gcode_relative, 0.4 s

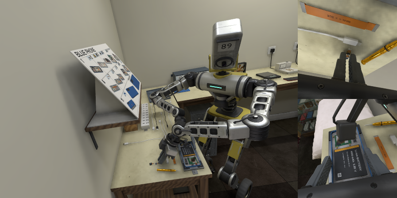R 447 32 33, 50 66 -57, 80 -60 0, 68. L 593 -23 21, 45 -31 -84, 57 82 0, 8. Base. Camera 899 425 612, -51 -75 -41, -77 62 -17

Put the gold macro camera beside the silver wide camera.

T2 G91 G1 X-0.2 Y-0.1 Z-1.7 A0.0 B0.0 C0.0 S8.1
